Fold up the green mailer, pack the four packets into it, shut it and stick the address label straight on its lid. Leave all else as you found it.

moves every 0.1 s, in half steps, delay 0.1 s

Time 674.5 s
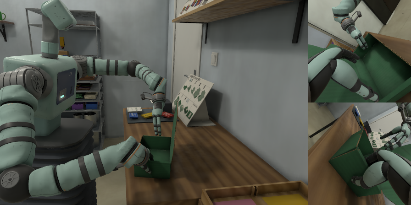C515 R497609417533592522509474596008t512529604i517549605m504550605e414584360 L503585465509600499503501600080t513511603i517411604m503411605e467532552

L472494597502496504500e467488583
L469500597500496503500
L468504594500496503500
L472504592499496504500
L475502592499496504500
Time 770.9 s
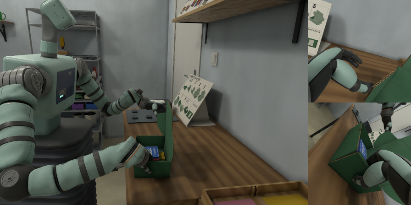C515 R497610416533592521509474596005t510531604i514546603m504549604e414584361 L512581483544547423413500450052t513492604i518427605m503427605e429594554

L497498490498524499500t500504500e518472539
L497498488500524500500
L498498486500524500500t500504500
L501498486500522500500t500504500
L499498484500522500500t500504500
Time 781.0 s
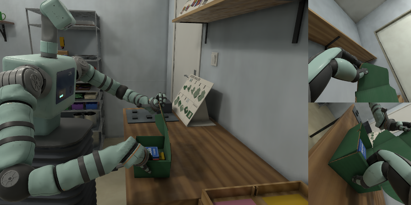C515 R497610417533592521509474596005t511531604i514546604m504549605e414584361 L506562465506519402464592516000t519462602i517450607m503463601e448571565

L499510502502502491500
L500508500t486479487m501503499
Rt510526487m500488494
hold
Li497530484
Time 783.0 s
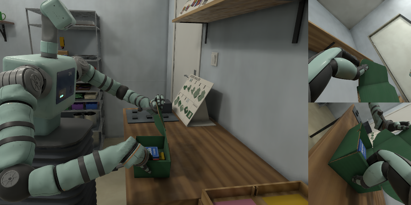C515 R497610417533592521509474596005t511531604i514546604m504549605e414584361 L505565465506520402474595518000t526457600i517447608m504462601e449571564

L500494500498494493500t498503500i500499499m500497500
L500496500497488488500t497508502i500496499m500493502
L500496500495486484500t492519503i500492498m499486503
L500496500495486484500t489526504i501488498m499482504
L499498502495486484500t491518502i501490497m500485502
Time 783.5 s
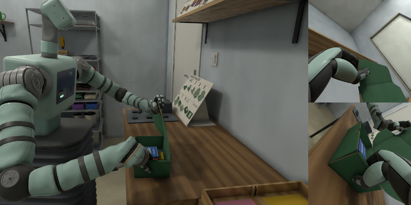C515 R497610417533592521509474596005t511531604i514546604m504549605e414584360 L506564465518516403484598513017t519474603i517440605m503448604e446576562

L499498502495486484500t495509501i501493498m500491501
L499498502495486484500t498502500m500495500
L499498502495486484500i501499500
L500496500498492483500t499501500i500501501
L498498499502498484500t498499500i500498501
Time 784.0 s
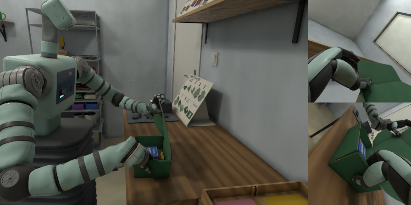C515 R497610417533592521509474596005t511531604i514546604m504549605e414584360 L507564465531508405500600508035t515483604i518433604m503438605e442582559

L500498500505500484500t499494499i500502501m500501500
L499500502505502484500t499487498i500507501m500504500
L499500502505502484500t499481495i500513499m501506499
L497498500508502483500t499484496i500512499
L498498499507502480500t498492498i500509499m500502500
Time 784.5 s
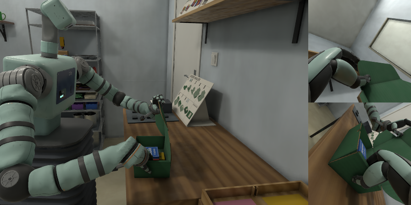C515 R497610417533592521509474596005t511531604i514546604m504549605e414584360 L507564465531508405513598513020t517473603i517437605m504443604e445579559

L500500500506502479500t497499500i501505499m500499500
L498500499507502478500t496503501i501504500m500497501
L498502499508502476500t495505501i501503500
L498502499508502476500t495506501i501502500m500497500
L500502497509502479500t495506501i501502500m500498500
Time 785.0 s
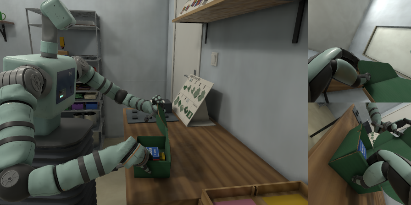C515 R497610417533592521509474596005t511531604i514546604m504549604e414584360 L506564465530508405535592519024t518475603i516436605m504440605e448576558

L500502497505500486500t495506501i502501500
Lt495505501
hold
Rt508526488m500489494 Lt495504500i501501500
L498500499501500498500m500499500
L500502497504502491500t495504500
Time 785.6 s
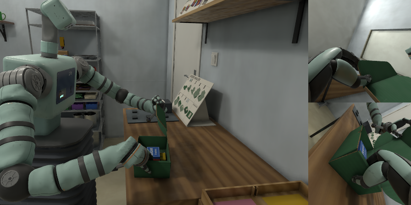C515 R497610417533592521509474596005t511531604i514546604m503549604e414584360 L506565465531508405538590520028t518478604i517435605m504439605e449575558

Rm501490495 L498502496509504482500
L498502496510504477500t496495500i501504500m500504500
L498504496509504479500i501506500m500502500
L498502496507504480500t496491499m500505500
L500502497507502480500t496494499i501505500m500502500
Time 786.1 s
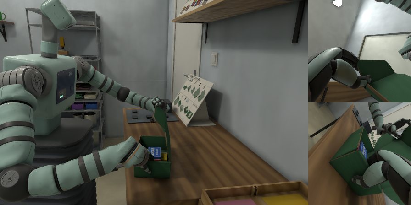C515 R497610416533592521509474596005t511530604i514546604m502548604e414584360 L506566464528510405553582524027t517478604i516435605m504441605e452572557

L500502497506500482500t497496499i501504500
L497502498505502484500t497498500i501503500m500499500
L498502499506502482500t497499500
L498500499507500485500t497500500i501502500
L498500499504500491500
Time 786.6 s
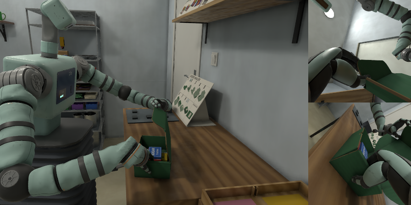C515 R497610416533592521509474596005t511530604i514546604m502548604e414584360 L506567464528510405565571527026t516477604i516435605m504442605e454569556

Lt497500500
hold
Lt497500500
hold
L497500498498498509500t497500500
L497502498498498519500
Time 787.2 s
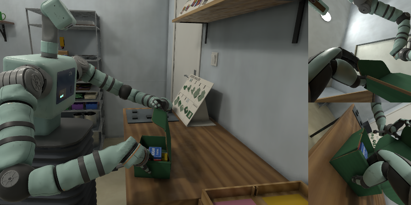C515 R497610416533592521509474596005t511530604i514546604m502548604e414584360 L506567464528511405563573527027t515478605i516435605m504442605e454569556

Rt507526488m501491496 L498502499496500522500
L498504499496500522500i501501500
L497504500497498523500
L497504500496498525500t499505500i501504500m500496501
L496504502496500525500i501506500
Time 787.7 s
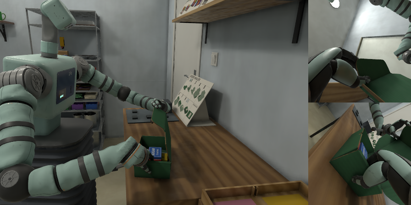C515 R497610416533592521509474596005t511530604i514547604m502548604e414584360 L506568464526514404547584525028t513479605i517433605m504441605e452572557

L494502501496500522500
L496504502496498522500i501507500m500499500
L496504502496498525500t500501500i501507500
L496502502496500525500i501508499
L496502505496500525500i501508499
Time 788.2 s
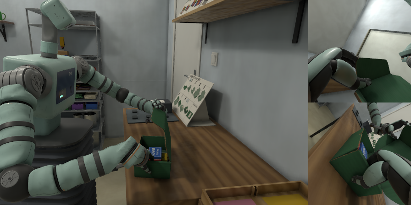C515 R497610416533592521509474596005t511531604i514547604m502548604e414584360 L505569464523516404528594522033t513483605i518435606m504438605e449575558

Rt506525488m502491495 L496504502496498525500i500508498
L496502502495498524500i500508498
L494502501495500524500i500509498
L494502501496500522500
Rm501490495 L496502502499500514500
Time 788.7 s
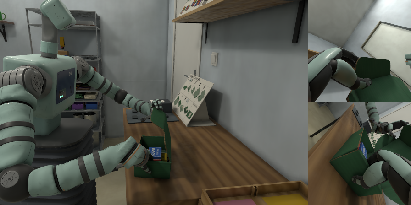C515 R497610416533592521509474596005t511531604i514547604m503548604e414584360 L504570464520516403506598518032t513483605i519437605m504438605e447577559

Li499508499
hold
hold
Lt500495500i499502500m500505500
Li499500500
Lt500495500m500505500
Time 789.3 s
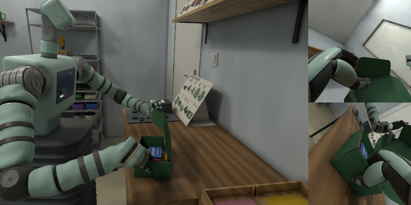C515 R497610416533592521510474596004t511531604i514547604m504548604e414584360 L504570464520517403504598518029t513480605i517435606m504442606e446577560

Lt500495500i500502500m500506500
Lt500496500i501501500m500506500
Lt500496500m500500499
Lt500496500
Lt500496500i500501500
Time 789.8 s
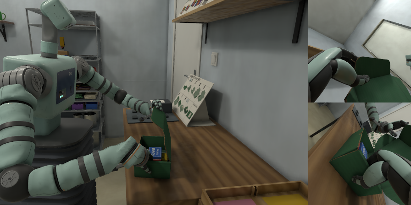C515 R497610416533592521510474596005t511531604i514547604m504548604e414584360 L504570464520517403504598518023t513474605i518433606m504443605e446577560

Lt500496500i500501500
Lt500496500
Rt505525488m500490494 Lt500496500i500501500
Lt500496500i500500499
Lt500496500m499500500
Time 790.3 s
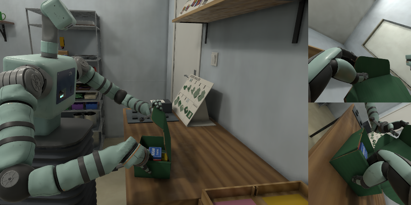C515 R497610416533592521510474596004t511531604i514547604m502548604e414584360 L504570464520517403504598518019t513468605i517431606m504442605e446577560

Rt505525489m501491496 Lt500496500m499500500
Lt500498499i501502500m500501500
Lt501489495i500509500m501504499
Lt502479489i500517498m501508497
Lt504474484i500523496m501511496
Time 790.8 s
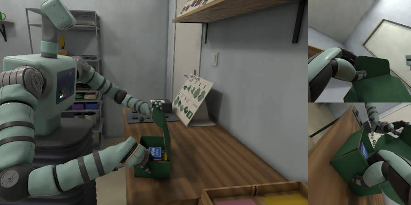C515 R497610417533592521509474596005t510531604i514547604m502549604e414584360 L504570464519517403504598518004t514456601i517434605m504445605e446577560

Lt503481488
Lt501486491i500519495m500508497
Lm500508497
Lt500486491i500519495
Lt500485491
Lm500508497
hold
L500500503501498498500t500484490i500519495
L502502501505494496500
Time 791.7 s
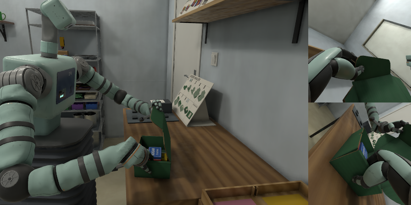C515 R497610417533592521510474596005t510531604i514547604m502549604e414584360 L504570464520517403504598518000t516452599i517437605m503448604e446577560

L503502502506492495500
L503504502506490495500
L504504501506490495500
L504506501507492498500i499521494m501509496
L504508501507492498500
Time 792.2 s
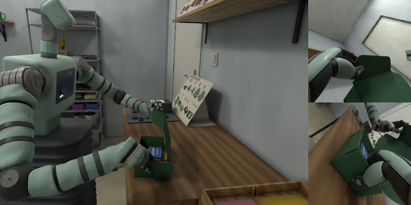C515 R496610417533592521509474596005t510531604i514547604m502549604e414584361 L505571464527520406506597523000t516451599i518437605m503448604e445578561

L507508500508490496500t499486491m501510496
L507510500510490497500
L507512500510492497500t498488492m500512495
L506514499508492496500
L506514499508490496500
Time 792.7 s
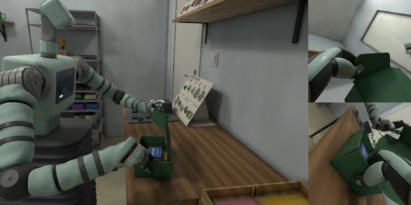C515 R496610417533592521509474596005t510531604i514547604m502549604e414584361 L506571464535524409508596528000t516449598i516437605m504445605e444579562

L506514499510492497500t498489492m501515493
L506514499508494499500
L503514500507492498500t498487492i501519495
L503514500507492498500
Rt504525489m501491495 Lt498485491i500516496
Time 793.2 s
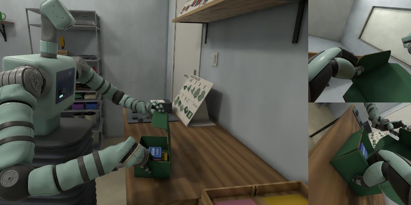C515 R496610417533592521509474596005t510531604i514547604m502549604e414584361 L507573464542527413509594533000t515452600i518439605m504443605e442580562

L503508500504498501500
Lt499483489
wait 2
R502496501t502513496i502491497m501495498
R502494501t501500500i500499500m500499500
R502494501t500499500i500501500m500501500
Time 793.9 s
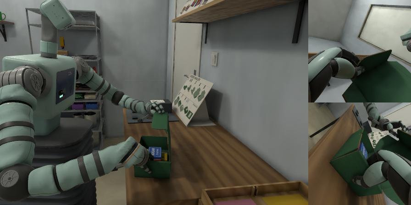C515 R497609417533592521510474596006t510530604i514547604m502549605e415584361 L507574464543527414509593534000t515453600i518440605m504442606e442580562

R500492500t500499500i499502500m500502500 L501506498
R497482498500500497500t500499499i499502499m500502499
R495472496498498493500t500498500i499503500m500503500 L501506498
R496468495494498491500t501491499i500510500m500508500
R496466495494498491500t502490500i501515500m501512500
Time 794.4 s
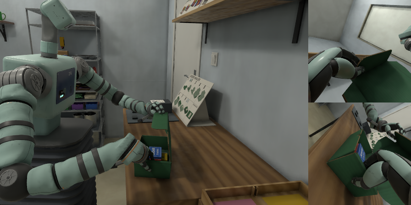C515 R496605416536591520508475597013t510527604i513551604m502552605e414582358 L507574464543527414509593534000t515453600i518440605m504442606e442580562

R498468493493496492500i504512500m501508500
R498472493493494492500i504504501
R498472493493494492500i503499501m501500501
R498472493493496492500
R498480496496498495500
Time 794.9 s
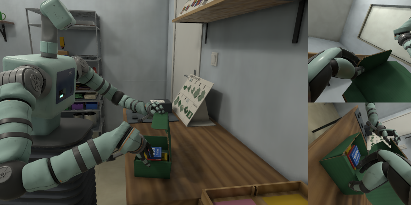C515 R496597414542589516502481598032t512518604i517562605m503562605e415578355 L507574464543527414509593534000t515453600i518440605m504442606e442580562

Li499514496m500518492
hold
Rt501500501
hold
hold
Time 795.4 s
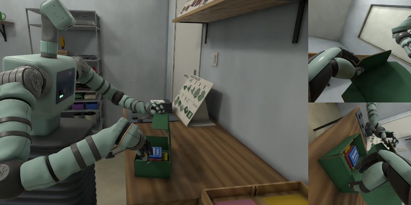C515 R496596414543589515501482598032t512517605i517561605m503561606e414577355 L507574464543528414509593535000t514453600i518440605m502443605e442580562

R501488478498498493500t500494500i500506500m500506500
R503478457495496484500t500489500i500511500m500512500
R503474450495494481500t500484500i500516500m500516500
R504474452493494482500t500482500i500518500m500518500e483496492
R505478454493496482500t500482498i500517499m500518499
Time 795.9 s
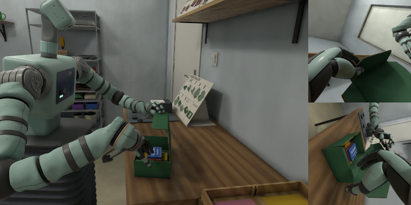C515 R497590402555582514495487599069t512499605i518581606m503580606e410576352 L507574464543528414509593535000t514453600i518440605m502443605e442580562

R508480456496496482500 Lt500483488m502519491
R519482462497496485500i500505499
R527484468497496488500m500502500
R529484469497496488500
R529484469497496488500t500499500
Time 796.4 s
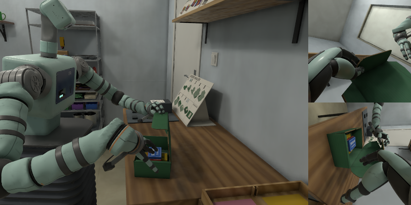C515 R503586393565575514490490599081t512490603i518589604m503590605e411575352 L507574464543527414509593535000t514453600i518440604m503443605e442580562

R527484471497494488500
R527486475497496488500
R537488488497498490500
R548490499498498493500
R554488501499498494500
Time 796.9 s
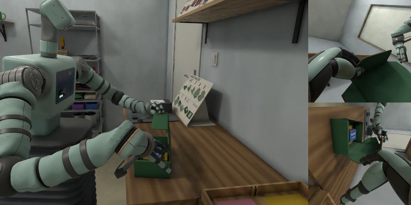C515 R514582388571568516484494599081t512489603i518589604m503590605e418574354 L507574464543527414509593535000t514453600i518440604m503443605e442580562

R553488503498498496500
R532490504
hold
hold
hold
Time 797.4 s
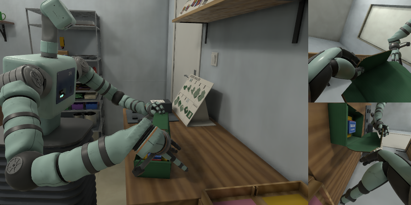C515 R520581388572568516483495598081t512489603i518589604m503590605e425572356 L507574464543527414509593535000t514453600i518440604m503443605e442580562

R500498500
hold
R499498504
R498498509 Li499513497
R497498510
R497498510501500498500
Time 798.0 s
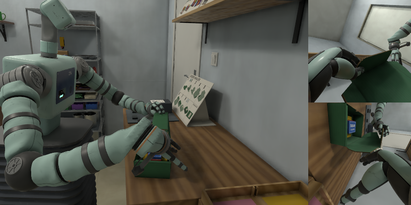C515 R520581390572568516484495599081t512489603i518589604m503590605e425573356 L507574464543528414509593535000t514453600i517440605m503443605e442580562

R494500511
R490500507
R486498505
R488500503
R488500503
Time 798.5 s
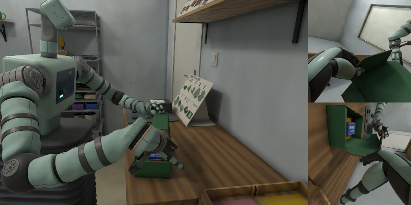C515 R517581391573567516484494599081t512489603i518589604m503589605e422574356 L507574464543527414509593535000t514453600i517440605m503443605e442580562

R489500504502502501500
R492500504
R492500504m501501500
R491500506500500500500
R491500506500502500500
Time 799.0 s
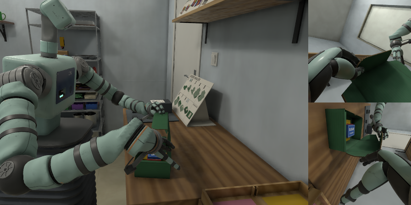C515 R515582392572567516485493599081t512489603i518589604m503589606e420575355 L507574464543527414509593535000t514453600i517440605m503443605e442580562

R488500506502502501500
R488500506504502501500m501502499
R490500507504502501500
R488500509503502502500i500501500m501503499
R488502509503502502500 Lt501482488m501520490
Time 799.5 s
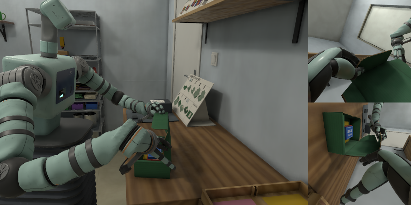C515 R512582393572568516488490599081t512489603i518588604m503588605e417576355 L507574464543527414509593535000t514453600i517441605m503443605e442580562

R488504509504502501500m502503499
R491502508m502503499
R496500505500502500500
R499500502
Rm501502500
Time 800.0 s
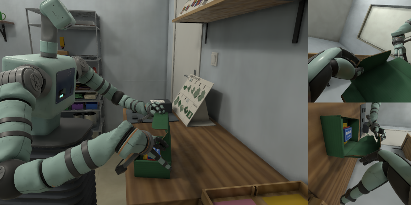C515 R510583394572568516490487599081t512489603i518588605m504590605e415578355 L507574464543528414510593535000t513453600i517440605m501443605e442580562

hold
Li500512497m504520490
R496500505502500501500m501500500
R492500511508502503500
R486502515511506506500 Lm497519492
R485506513512506507500
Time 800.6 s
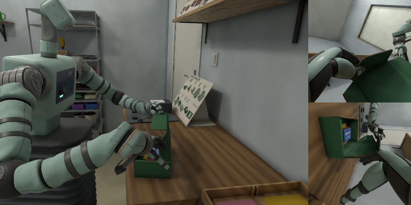C515 R509584396570569518491483598081t512489603i518588605m504590605e413579355 L507574464543527414509593534000t517454601i518441604m508442605e442580562

R486508515514506505500
R489508517518506506500m501501500 Lt499482488i500511498m500520491
R489508517520504507500
R491508516521504506500
R491508516519504505500
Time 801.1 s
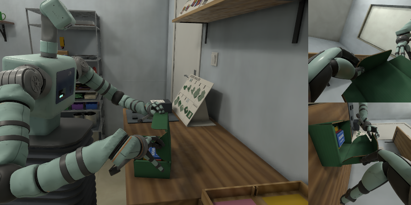C515 R505586400567570526498467594081t512489603i517587605m504590605e409584358 L507574464543528414509593535000t514453600i516441605m504442605e442580562

R493508515518502503500i501504499
R495508514518502503500m499500500
R495508514516502505500i502505498m499499500
R496506512516502505500i502505498
R499504512515500504500i502505498
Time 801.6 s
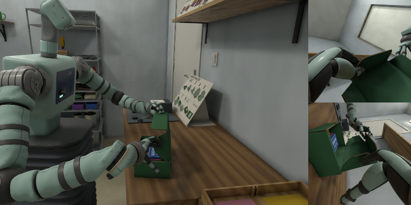C515 R504589403565567536503451587081t512489603i517588605m504590605e406588362 L507574464543528414509593535000t514453600i517441605m504442605e442580562

R499504512513500503500
R499504512513500503500
R498502509512500501500
Ri501504498
hold
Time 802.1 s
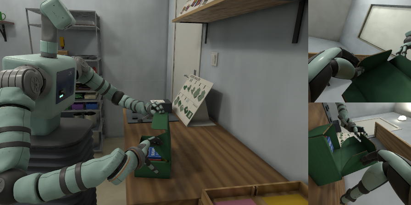C515 R504590406564564544504441580081t512489603i518589604m503590605e406591365 L507574464543528414509593535000t514453600i517441605m504442605e442580562

R500498503
hold
Ri501502499
Ri501500500
Ri500498501
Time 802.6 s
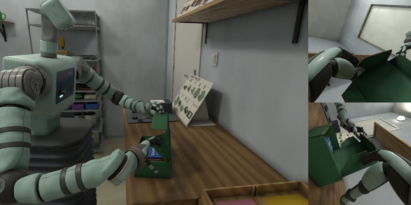C515 R504590406564563544504441580081t512489603i518590603m503590605e406591365 L507574464543528414509593535000t514453600i517441605m504442605e442580562

Ri500496502
Ri500494502
Ri500494502
Ri500494502
hold
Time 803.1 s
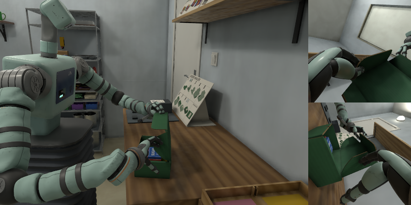C515 R504590406564563544504441580081t512489603i518581606m503590605e406591365 L507574464543528414509593535000t514453600i517441605m504442605e442580562

Ri500497500
Ri500499500
R499498502i500506499
Ri500510498
Ri500510498m501501500
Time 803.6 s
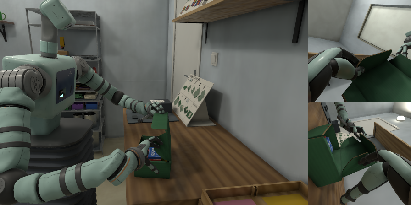C515 R504590406564563544504441580081t512489603i518582606m503589605e406591365 L507574464543528414509593535000t514453600i517441605m504442605e442580562

Ri500509497m500501500
Ri500508497 Lt500481487m500521489
hold
Ri500506498
hold
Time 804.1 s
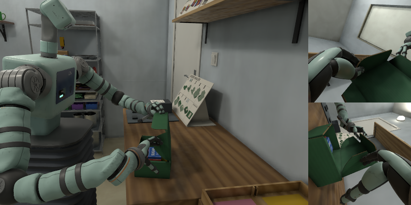C515 R504590406564564544504441581081t512489603i517590604m503590605e406591365 L507574464543528414509593535000t514453600i516441605m504442605e442580562

Ri501504498
hold
Ri501502499
hold
hold
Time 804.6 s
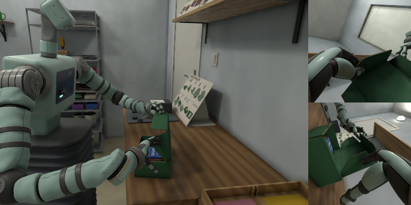C515 R503590406564563544504441580081t512489603i517589604m503590605e406591365 L507574464543528414509593535000t514453600i516441605m504442605e442580562

R504492491487498497500
R509486482476498495500e516482482
R509482479472498494500i501503499
R507482478472498494500
R510484477478498493500
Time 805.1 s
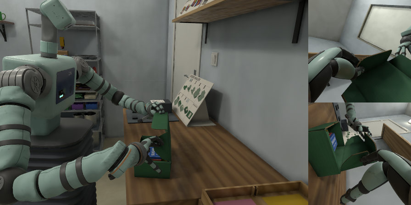C515 R505588401566568532500457590081t512489603i518590604m503590605e409586360 L507574464543528414509593535000t514453600i516441605m504442605e442580562

R513488480484498495500
R513490483486496495500
R515490484486496495500i499498501
R516490479485498496500
R514490478484498495500
